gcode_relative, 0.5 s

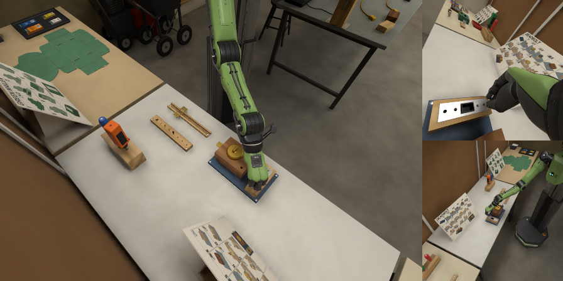R 702 -232 87, 9 -1 -100, 98 -16 9, 1, tips 15 38 125, 23 54 125, 6 55 125, -10 42 62. Base. Camera 923 -481 806, -51 18 -84, 32 95 1

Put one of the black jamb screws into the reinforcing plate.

G91 G1 X1.0 Y1.1 Z-5.3 A0.3 B1.6 C0.2 S0.0
